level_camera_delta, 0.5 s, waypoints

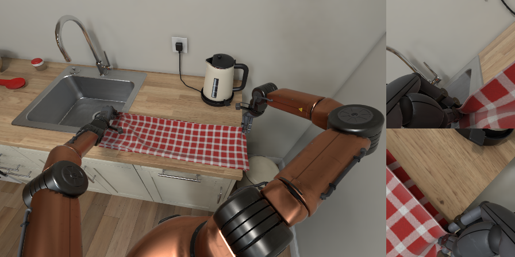R 232 663 503, -15 84 -53, 9 54 84, 0, tips 14 40 103, 19 44 106, 4 35 104, -11 38 102. L -374 661 598, 6 83 55, 11 54 -83, 0, tips 11 -38 103, 19 -41 105, 3 -39 105, -10 -38 102. Head -36 52. Camera 687, 0 79 61, 100 0 0

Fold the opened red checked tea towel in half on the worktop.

R504503514494500501501t505532476i496476486m501491493r500500500 L501502513500492504501t508465475i495524486m502513492r500500500
